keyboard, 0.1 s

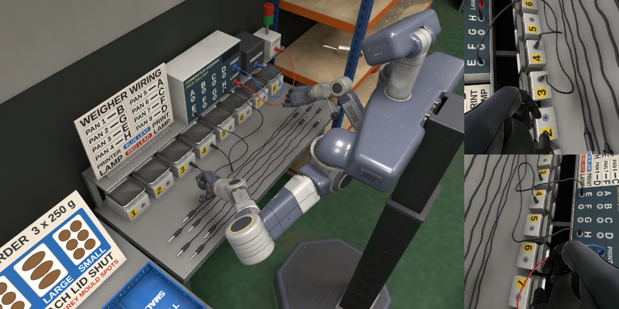R 239 1071 1272, -23 71 67, -95 -1 -31, 13, tips 17 27 106, 17 67 108, 6 44 74, -10 40 66, -21 39 59. L -121 1137 864, -71 71 1, -2 0 -100, 13, tips 17 -27 107, 18 -67 108, 6 -43 74, -10 -40 66, -22 -39 59. Base. Camera 1236, 0 74 68, 100 1 0

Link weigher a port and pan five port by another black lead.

R> d11 f10 w16 e2 x1 L> a2 f2 s6 q2 x1
